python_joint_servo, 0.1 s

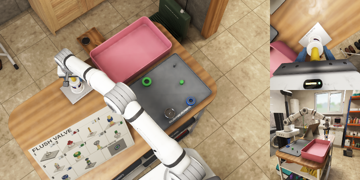R joints -11 56 61 0 63 44, 747 136 121, 0 0 -100, 54 84 0, 58. Torso joints 580. Base. Camera 3 266 1654, 32 -21 -93, -58 -81 -2
arm.servo_j([-0.195, 0.985, 1.060, 0.003, 1.098, 0.766])
arm.gripper.move(0.058)
torso.move(0.580)
base.move(0.000, 0.000, 0.000)

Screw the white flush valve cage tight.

arm.servo_j([-0.195, 0.986, 1.060, 0.003, 1.095, 1.246])
arm.gripper.move(0.048)
